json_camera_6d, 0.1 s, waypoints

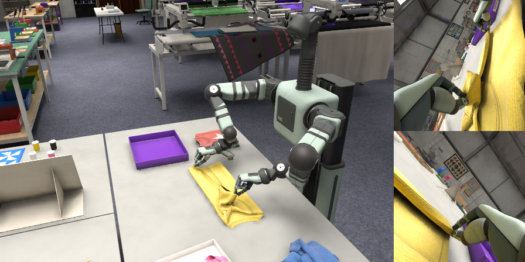R -1 165 1629, -51 83 22, -80 -37 -46, 0, tips 9 34 103, 14 43 104, 6 38 53, -9 36 47. L 167 251 1366, -46 85 24, 87 48 -5, 0, tips 13 -34 103, 14 -46 105, 5 -38 53, -9 -36 47. Base. Camera 893, -3 -90 -44
{"right": {"position": [-0.001, 0.165, 1.629], "rotation": [0.303, 0.409, -0.861, -0.804, -0.375, -0.461], "gripper": 0.000, "thumb": [0.009, 0.034, 0.103], "index": [0.014, 0.043, 0.104], "middle": [0.006, 0.038, 0.053], "ring": [-0.009, 0.036, 0.047]}, "left": {"position": [0.167, 0.251, 1.366], "rotation": [0.155, -0.188, 0.970, 0.874, 0.484, -0.046], "gripper": 0.000, "thumb": [0.013, -0.034, 0.103], "index": [0.014, -0.046, 0.105], "middle": [0.005, -0.038, 0.053], "ring": [-0.009, -0.036, 0.047]}, "base": [0.000, 0.000, 0.000]}

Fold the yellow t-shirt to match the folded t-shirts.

{"right": {"position": [0.003, 0.170, 1.632], "rotation": [0.304, 0.407, -0.861, -0.794, -0.392, -0.465], "gripper": 0.000, "thumb": [0.015, 0.047, 0.098], "index": [0.016, 0.031, 0.098], "middle": [0.006, 0.038, 0.053], "ring": [-0.008, 0.035, 0.047]}, "left": {"position": [0.176, 0.269, 1.377], "rotation": [0.160, -0.191, 0.968, 0.875, 0.482, -0.050], "gripper": 0.000, "thumb": [0.014, -0.047, 0.098], "index": [0.016, -0.032, 0.099], "middle": [0.005, -0.036, 0.053], "ring": [-0.009, -0.036, 0.047]}, "base": [-0.001, 0.000, 0.000]}
